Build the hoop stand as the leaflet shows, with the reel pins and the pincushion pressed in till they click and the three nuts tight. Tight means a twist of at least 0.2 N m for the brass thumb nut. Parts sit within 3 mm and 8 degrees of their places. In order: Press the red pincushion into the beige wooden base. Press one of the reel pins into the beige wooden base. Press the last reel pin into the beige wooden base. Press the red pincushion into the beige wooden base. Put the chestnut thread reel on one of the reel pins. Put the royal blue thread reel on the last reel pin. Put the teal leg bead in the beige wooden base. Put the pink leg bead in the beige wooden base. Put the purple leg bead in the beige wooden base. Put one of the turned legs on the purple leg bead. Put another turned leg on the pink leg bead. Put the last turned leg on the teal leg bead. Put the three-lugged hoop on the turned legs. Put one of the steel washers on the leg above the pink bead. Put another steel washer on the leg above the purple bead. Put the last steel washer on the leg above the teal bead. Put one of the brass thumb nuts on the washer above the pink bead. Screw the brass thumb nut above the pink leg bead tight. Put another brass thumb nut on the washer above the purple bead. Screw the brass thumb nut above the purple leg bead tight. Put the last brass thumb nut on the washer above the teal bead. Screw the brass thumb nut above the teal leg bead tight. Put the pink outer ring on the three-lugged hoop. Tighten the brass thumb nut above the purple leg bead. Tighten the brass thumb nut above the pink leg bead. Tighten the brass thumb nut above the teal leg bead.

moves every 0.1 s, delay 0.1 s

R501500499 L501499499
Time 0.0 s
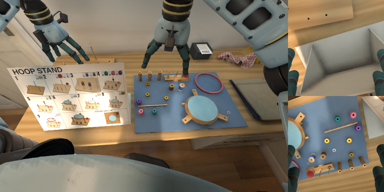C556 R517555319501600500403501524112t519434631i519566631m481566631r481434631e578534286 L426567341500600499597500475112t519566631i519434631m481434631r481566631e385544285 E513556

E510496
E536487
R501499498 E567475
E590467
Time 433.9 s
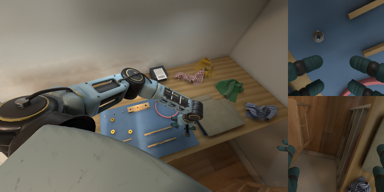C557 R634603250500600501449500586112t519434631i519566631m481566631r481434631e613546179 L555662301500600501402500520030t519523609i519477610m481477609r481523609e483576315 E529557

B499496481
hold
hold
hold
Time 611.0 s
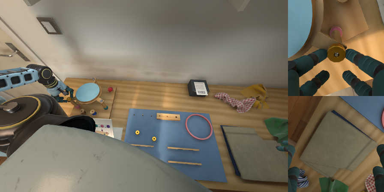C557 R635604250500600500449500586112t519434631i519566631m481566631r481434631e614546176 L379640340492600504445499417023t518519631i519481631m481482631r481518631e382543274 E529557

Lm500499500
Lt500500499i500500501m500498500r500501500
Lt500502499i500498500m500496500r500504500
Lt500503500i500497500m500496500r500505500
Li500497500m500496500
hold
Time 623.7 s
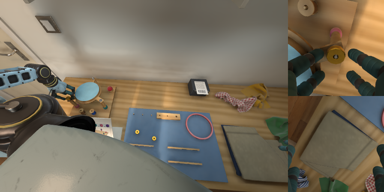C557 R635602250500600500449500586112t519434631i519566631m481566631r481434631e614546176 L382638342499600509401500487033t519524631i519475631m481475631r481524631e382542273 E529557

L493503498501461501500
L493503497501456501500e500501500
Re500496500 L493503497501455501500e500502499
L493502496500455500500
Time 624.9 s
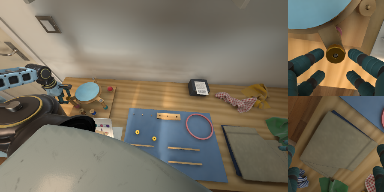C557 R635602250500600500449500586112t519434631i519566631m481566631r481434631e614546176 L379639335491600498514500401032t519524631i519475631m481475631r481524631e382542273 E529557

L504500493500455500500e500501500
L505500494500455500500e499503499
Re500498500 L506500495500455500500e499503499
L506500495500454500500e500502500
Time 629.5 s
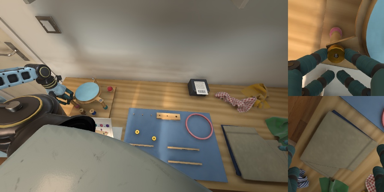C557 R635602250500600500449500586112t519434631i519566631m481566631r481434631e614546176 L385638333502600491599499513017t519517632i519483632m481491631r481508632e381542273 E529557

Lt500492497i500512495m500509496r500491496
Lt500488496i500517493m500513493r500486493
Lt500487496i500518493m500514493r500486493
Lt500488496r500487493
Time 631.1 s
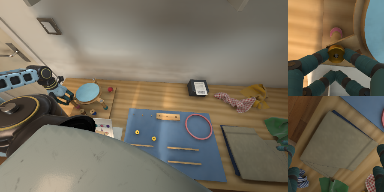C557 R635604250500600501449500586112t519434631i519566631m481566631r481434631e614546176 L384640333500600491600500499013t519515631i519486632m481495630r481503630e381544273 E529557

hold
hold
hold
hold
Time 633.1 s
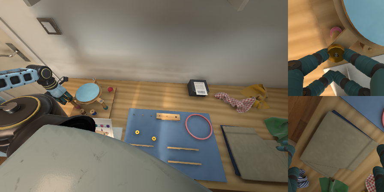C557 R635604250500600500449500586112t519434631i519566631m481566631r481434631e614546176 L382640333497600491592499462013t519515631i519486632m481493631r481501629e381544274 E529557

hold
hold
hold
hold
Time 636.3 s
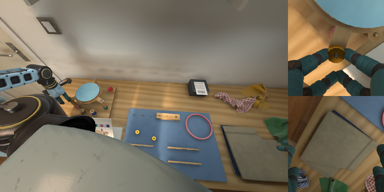C557 R635603250500600501449500586112t519434631i519566631m481566631r481434631e614546176 L380639334493600494567500426013t519515631i519486632m481498628r481506631e382543274 E529557

hold
hold
hold
hold
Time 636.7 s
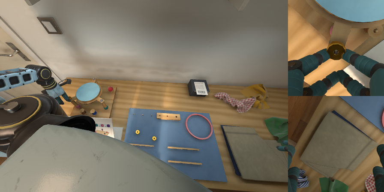C557 R635603250501600501449500586112t519434631i519566631m481566631r481434631e615546177 L380640334494600494565500424010t518513631i519487632m481500628r481507632e382543274 E529557

hold
hold
hold
hold
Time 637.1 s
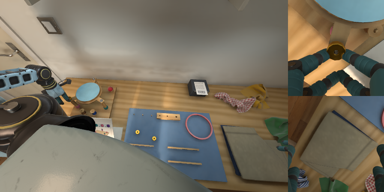C557 R635603250500600501449500586112t519434631i519566631m481566631r481434631e615546177 L380640333494600494565500424011t518513631i519487632m481500627r481507632e382543274 E529557

Lm500507497
L502502504t500492496i500515493m500506497r500486492
Lt500498498i500507496m500496500r500496496
Lt500506500i500495499m500483503r500511499
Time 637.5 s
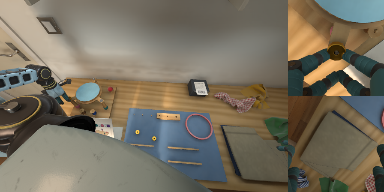C557 R635603250501600501449500586112t519434631i519566631m481566631r481434631e615546177 L380640333494600494565500424011t518514630i519487631m481499628r481507631e382543273 E529557

Lt500510501i500489500m500478503r500517500
Lt501509501i500488501m500482503r500517501
Lt501507500m500489501
Lt500503500i500497500
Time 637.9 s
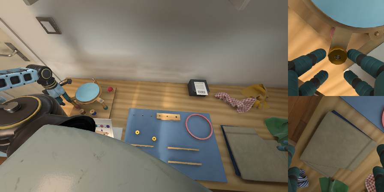C557 R635603250500600500449500586112t519434631i519566631m481566631r481434631e614546176 L380640334493600494565500424031t519524631i519477631m481479631r481522631e382543273 E529557

Lt499500500
Lt500499500
hold
hold
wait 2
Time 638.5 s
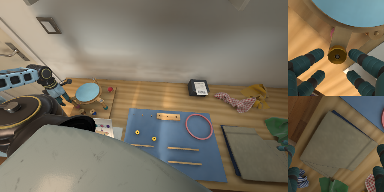C557 R635603250500600500449500586112t519434631i519566631m481566631r481434631e614546176 L380640334493600494565500424033t519525631i519475631m481475631r481524631e382543273 E529557

L501499499
hold
hold
L500499499
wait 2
L501500498500493500500
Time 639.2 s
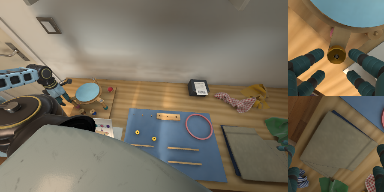C557 R635603250500600500449500586112t519434631i519566631m481566631r481434631e614546176 L381640334493600494565500424033t519525631i519475631m481475631r481524631e382543273 E529557

L502500497500486500500
L502499497500482500500
L502499497500481500500
L502499497500481500500
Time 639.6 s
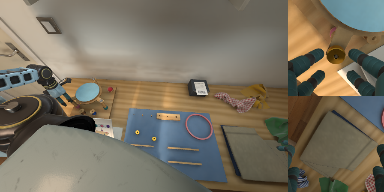C557 R635603250500600500449500586112t519434631i519566631m481566631r481434631e614546176 L381640333495600493577499436033t519525631i519475631m481475631r481524631e382543273 E529557

L502499498500482500500
L501499499500487500500
hold
L500500499
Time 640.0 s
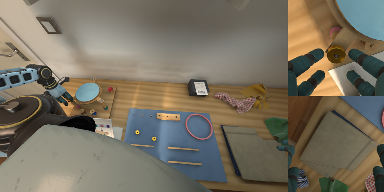C557 R635603250500600500449500586112t519434631i519566631m481566631r481434631e614546176 L382639333496600492588499452033t519525631i519475631m481475631r481524631e382542273 E529557

Le499503498
hold
hold
hold
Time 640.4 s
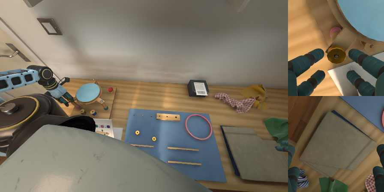C557 R635605250500600500449500586112t519434631i519566631m481566631r481434631e614546176 L382641333496600492588499453033t519525631i519475631m481475631r481524631e382545273 E529557

hold
Lt500495500i500505500m500505500r500495500
hold
Lt500495500m500505500r500495500
Lt500495500i500505500m500505500r500495500
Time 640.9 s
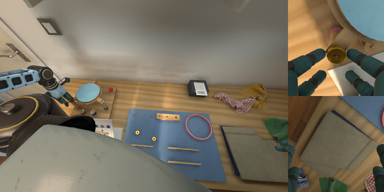C557 R635605250500600500449500586112t519434631i519566631m481566631r481434631e614546176 L382641333496600492588499453027t519521631i519479631m481478631r481521631e382545273 E529557

Lt500495500i500505500m500505500r500495500
Lt500501500i500502500m500505500r500495500
Li500499500m500505500r500495500
Lm500505500r500495500
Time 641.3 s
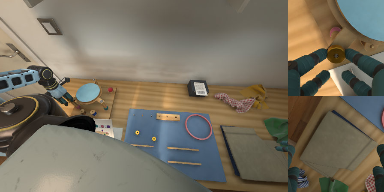C557 R635605250500600500449500586112t519434631i519566631m481566631r481434631e614546176 L382641333496600492588499453022t519519632i519481631m481484631r481516631e382545273 E529557

Lm500505500r500495500
Lt500499500m500505500r500495500
Lm500505500r500495500
Lm500505500r500495500
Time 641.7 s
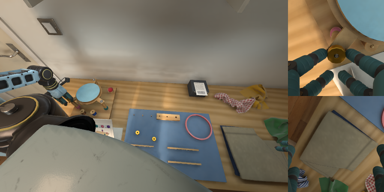C557 R635605250500600500449500586112t519434631i519566631m481566631r481434631e614546176 L382641333496600492588499453024t519521631i519480631m481490631r481510631e382545273 E529557

Lt500499500i500502500m500501500r500499500
Lt500494498i500509497m500507496r500493496
Lt500489496i500516494m500514492r500486492
Lt500487495i500520492m500517490r500482490
hold
Lm500516491
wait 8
L497499502500525500500
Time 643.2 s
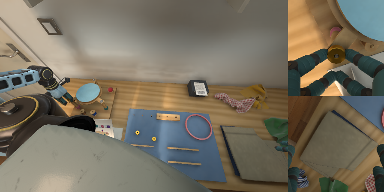C557 R635605250500600500449500586112t519434631i519566631m481566631r481434631e614546176 L382641333496600492588499453019t519518630i519483631m481495630r481505630e382545273 E529557

L495500504500546500500t500491497i500514495m500512494r500487494
L495500504500543500500t500497499i500505498m500504498r500496498
L497500501500525500500t499501500i500499500m500499500r500501500
Lt499503500i500497500m500497500r500503500
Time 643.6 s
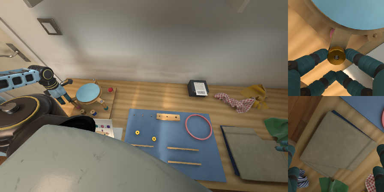C557 R635605250500600500449500586112t519434631i519566631m481566631r481434631e614546176 L381641334493600494563499423020t519518631i519482631m481494630r481506630e382544274 E529557

Lt499505500i500495500m500495500r500505500
Lt500509500i500491500m500485500r500516500
Lt500505500i500493500m500485501
Lt500500501i500499500r500512500
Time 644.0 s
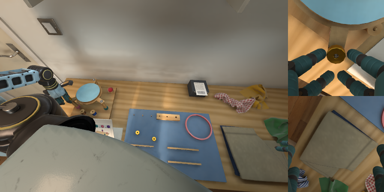C557 R635605250500600500449500586112t519434631i519566631m481566631r481434631e615546176 L380641334493600494557499418031t518525631i519477631m481488630r481512630e382544274 E529557

Lt500497500
Lt500498500i500502500m500497500
Lt500495500i500505500m500505500r500496501
Lt500495500i500505500m500505500r500496500
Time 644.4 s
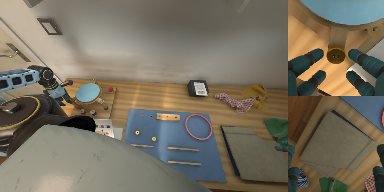C557 R635605250500600500449500586112t519434631i519566631m481566631r481434631e614546176 L380641334493600494557499418033t519525631i519475631m481477631r481524631e382544274 E529557

Lt500495500i500505500r500496500
Lt500495500i500505500m500505500r500495500
Lt500495500i500505500
Lt500501500i500499500m500505500r500496500
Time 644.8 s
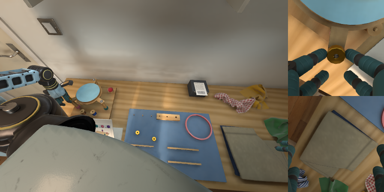C557 R635605250500600500449500586112t519434631i519566631m481566631r481434631e614546176 L380641334493600494557499418023t519519631i519480631m481482631r481519631e382544274 E529557

Lt500501499i500500499m500505500r500495500
Lm500505500
Lm500505500r500495500
Lm500505500r500495500
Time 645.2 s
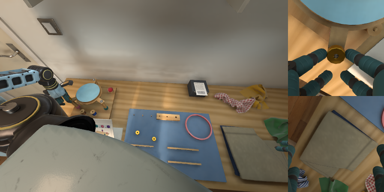C557 R635605250500600500449500586112t519434631i519566631m481566631r481434631e614546176 L380641334493600494557499418024t519520631i519480631m481488631r481514631e382544274 E529557

Li500499500m500505500r500495500
Lt500501500m500505500r500495500
Lm500504500r500495500
Lm500501500r500499500
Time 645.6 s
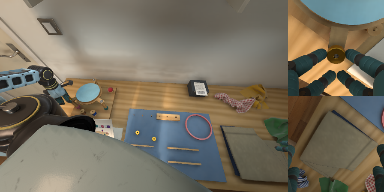C557 R635605250500600500449500586112t519434631i519566631m481566631r481434631e614546176 L380641334493600494557499418025t519521631i519479631m481494631r481508631e382544274 E529557

Lt500495499i500508498m500507496r500493496
Lt500496500i500504500m500502499r500496499
Lt500499500i500499500m500502500r500497500
Lt500497499i500506498m500507497r500493497
Lt500492497i500514495m500515493r500486493
Lt500489496i500519493m500520489r500481489
Lt500489496
Lt500488496i500518493r500481490
Lm500519489
Lt500489496
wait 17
L499499503500525500500e500502499
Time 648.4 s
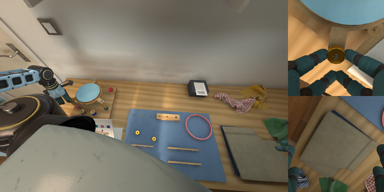C557 R635605250500600500449500586112t519434631i519566631m481566631r481434631e614546176 L380641334493600494557499418020t518518630i519482630m481495631r481506631e382544274 E529557

L498499505500546500500e499502498
L498498505500543500500
L499499502500525500500t500492497i500514495m500515492r500486493
L500499500500511500500t500497499i500505498m500505498r500495498
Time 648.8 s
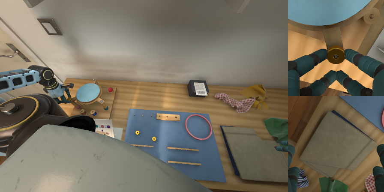C557 R635605250500600500449500586112t519434631i519566631m481566631r481434631e614546176 L379642335491600497521499402020t519518630i519482630m481495631r481506631e382545273 E529557

L499499499500505500500t499501500i500499500m500499500r500501500
Lt499503500i500497500m500497500r500503500
Lt500505500i500496500m500495500r500505500
Lt500510501i500491500m500483500r500516500
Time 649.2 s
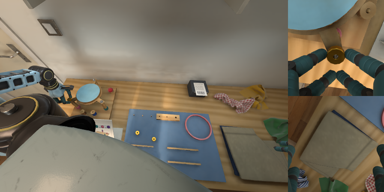C557 R635606250500600500449500586112t519434631i519566631m481566631r481434631e614546176 L379642336491600498511499401024t519520630i519479631m481493631r481508631e382545273 E529557

Lt500506501i500493500
Lt500500501i500499501
Lt500495500i500504500m500506499r500494499
L500500500t500495500m500506500r500494500
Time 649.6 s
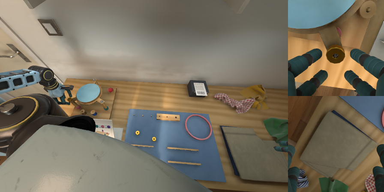C557 R635605250500600500449500586112t519434631i519566631m481566631r481434631e614546176 L379642336491600498511499401038t519527631i519473631m481478631r481522631e382545273 E529557

L500501500t500495500i500505500
Lt500495500i500505500m500505500r500495500
Lt500495500i500505500m500505500r500495500
Lt500499500i500505500m500506500r500495500
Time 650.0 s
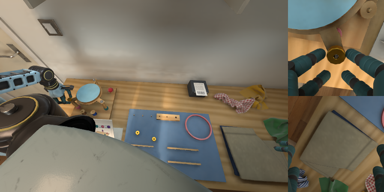C557 R635605250500600500449500586112t519434631i519566631m481566631r481434631e614546176 L379642336491600498511499401026t519520631i519478631m481485631r481516631e382545274 E529557

Li500501500m500505500r500495500
Lm500505500r500495500
Lm500506500r500495500
Lr500495500
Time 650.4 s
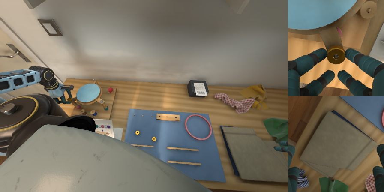C557 R635605250500600500449500586112t519434631i519566631m481566631r481434631e614546176 L379642336491600498511499401024t519520632i519480631m481491631r481510631e382545274 E529557

Lt500496498i500505498m500503498r500497498
Lt500493498i500510497m500507496r500492496
Lt500492498i500511497m500509495r500491495
Lt500493498i500511497m500508496r500492496
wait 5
L501499500
L502499500
L503499500
hold
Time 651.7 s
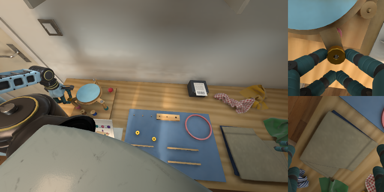C557 R635605250500600500449500586112t519434631i519566631m481566631r481434631e615546176 L379642336491600498511499401021t519519631i519481631m481494630r481506630e382545274 E529557

hold
hold
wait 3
Lt500494498i500508497m500506497r500494497
Lt500496499i500505498m500503498r500497498
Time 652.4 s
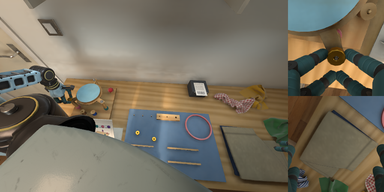C557 R635605250500600500449500586112t519434631i519566631m481566631r481434631e615546176 L380642336491600498511499401021t519519631i519482631m481494630r481506630e382545274 E529557

Lt500497499i500504499r500497499
Lr500497499
Lm500503499
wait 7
Lt500498499i500502499m500502499r500498499
Lt500501500i500501500m500499500r500499500
Lt500502500i500498500m500498500r500502500
Lt500504500i500496500m500496500r500505500
Lt500508500i500491500m500486500r500515500
Lt500506500i500494500m500485500r500515500
Lt500501500i500498500m500488500r500512500
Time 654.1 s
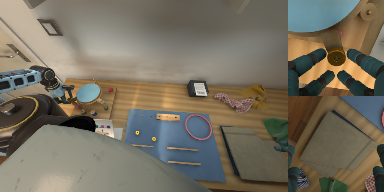C557 R635605250500600500449500586112t519434631i519566631m481566631r481434631e614546176 L380642336491600498511499401031t519524631i519477631m481488631r481512631e382545274 E529557

Lt500498500
L500500499500497500500m500497500
L499500498500492500500
L499500497500487500500
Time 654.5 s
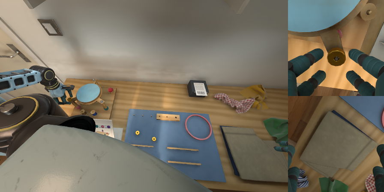C557 R635605250500600500449500586112t519434631i519566631m481566631r481434631e614546176 L380642336491600498512499401034t519525631i519475631m481476631r481524631e382545274 E529557

L499499496500484500500
L500499496500483500500
L500499496501483500500
L500499497501483500500
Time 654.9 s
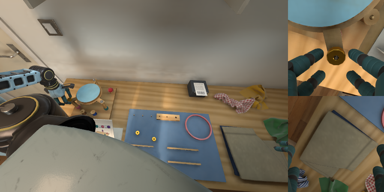C557 R635605250500600500449500586112t519434631i519566631m481566631r481434631e614546176 L380642335491600496530499405034t519525631i519475631m481476631r481524631e382545274 E529557

L500500497500483500500
L501500497500487500500
L501500498500492500500
L500499499500497500500
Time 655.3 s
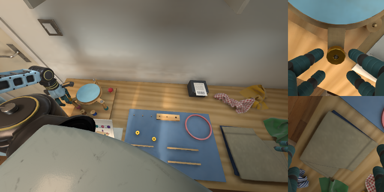C557 R635605250500600500449500586112t519434631i519566631m481566631r481434631e614546176 L380642334492600495548499412034t519525631i519475631m481476631r481524631e382545274 E529557

hold
L500500499
L500500499
Lt500495500i500505500m500504500r500496500
hold
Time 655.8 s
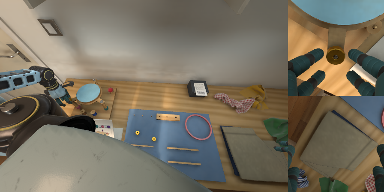C557 R635605250500600500449500586112t519434631i519566631m481566631r481434631e614546176 L380642334492600495551499414033t519525631i519475631m481476631r481524631e382545274 E529557

Lt500495500i500505500m500504500r500496500
Lt500495500i500505500m500504500r500496500
Lt500495500i500505500m500504500r500496500
Lt500501500i500501500m500504500r500496500
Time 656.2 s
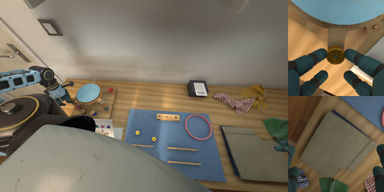C557 R635605250500600500449500586112t519434631i519566631m481566631r481434631e614546176 L380642334492600495551499414022t519519631i519480632m481481631r481519631e382545274 E529557

Lm500504500r500496500
Lm500504500r500496500
Lm500504500r500496500
Lt500499500m500504500r500496500
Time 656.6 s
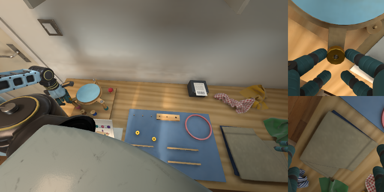C557 R635605250500600500449500586112t519434631i519566631m481566631r481434631e614546176 L380642334492600495551499414024t519520631i519480632m481485631r481515631e382545274 E529557

Lm500504500r500496500
Lm500504500r500496500
Lm500504500r500496500
Lm500504500r500496500
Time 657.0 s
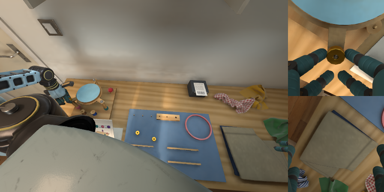C557 R635605250500600500449500586112t519434631i519566631m481566631r481434631e614546176 L380642334492600495551499414023t519519631i519480632m481490631r481510631e382545274 E529557

Lm500504500r500496500
Lm500504500r500496500
Lt500494498i500509497m500506497r500494497
Lt500486495i500522491m500518490r500482490
Lt500479490i500533482m500528480r500472480
Lt500478489i500534481m500530479r500471479
Li500534481
hold
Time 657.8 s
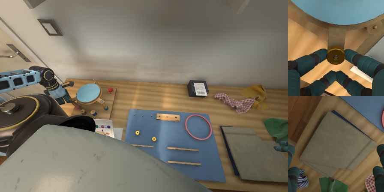C557 R635605250500600500449500586112t519434631i519566631m481566631r481434631e614546176 L380642334492600495550499414018t518517630i519482631m481495630r481505630e382545274 E529557

Lt500479490
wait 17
L499499502500524500500e500502498
L497499505500545500500e500502499
L498499505500543500500e500501499
L499498503500526500500t500484494i500527487m500523486r500478486
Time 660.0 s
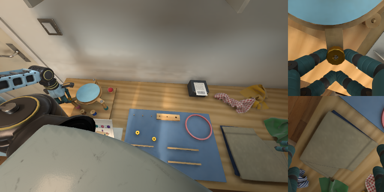C557 R635604250500600500449500586112t519434631i519566631m481566631r481434631e614546176 L380641335491600497528499404018t519517630i519482631m481495630r481505630e382544274 E529557

L499499501500511500500t499494498i500510497m500508496r500492496
L497499500500505500500t499501500i500499500m500499500r500501500
Lt499503500i500496500m500497500r500503500
L498500499500501500500t500504500i500495500m500495500r500505500
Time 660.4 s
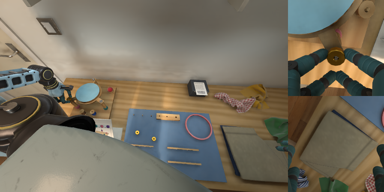C557 R635604250500600500449500586112t519434631i519566631m481566631r481434631e614546176 L379641336491600499504499400021t519518630i519481631m481494630r481506630e382543273 E529557

Lt500509500i500491499m500484500r500515500
Li500494500r500515501
Lt500502501i500499500m500488501r500512501
Lt500498500
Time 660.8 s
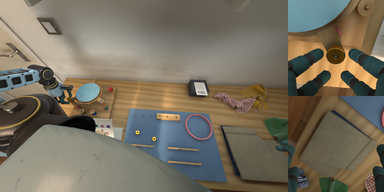C557 R635604250500600500449500586112t519434631i519566631m481566631r481434631e615546176 L379641336491600499503499400037t519527631i519474631m481482631r481518630e382543274 E529557

hold
Lt500490500i500511500m500505500r500494500
Lt500489500i500512500m500509500r500490500
Lt500490500i500507500m500505500r500495500
